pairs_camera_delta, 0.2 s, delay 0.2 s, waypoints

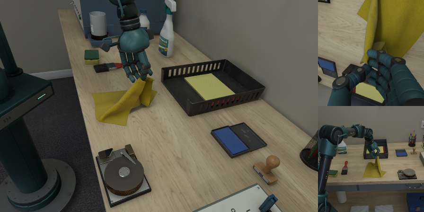R -58 -106 694, 17 85 49, -56 -33 76, 0, tips 0 -9 143, 35 1 145, 12 4 147, -12 1 146, -35 0 145. Camera 483, 9 -78 -62

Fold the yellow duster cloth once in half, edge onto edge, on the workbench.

position x=+9 y=+12 z=+46 rotation rx=-3.4 ry=-3.2 rz=-2.4 grip=+1 thumb thumb_x=+0 thumb_y=+4 thumb_z=-1 index index_x=+0 index_y=+0 index_z=+0 middle middle_x=+0 middle_y=-3 middle_z=-1 ring ring_x=+0 ring_y=-2 ring_z=-1 little little_x=+0 little_y=+0 little_z=+0
